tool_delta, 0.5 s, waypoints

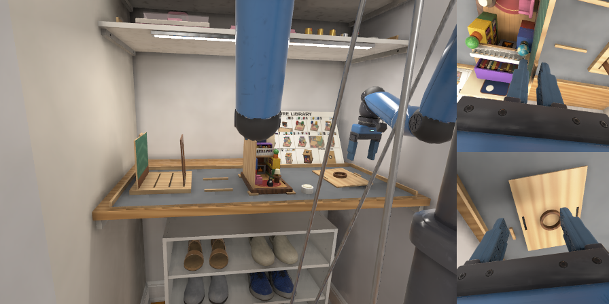R 514 208 895, -1 100 8, -99 0 -15, 76. L 82 133 865, -3 97 26, -99 0 -13, 17. Base. Camera 328, 1 22 98, 100 -2 0

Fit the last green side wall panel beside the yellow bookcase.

R500500500500500500499 L495500478500499500500 B500500500
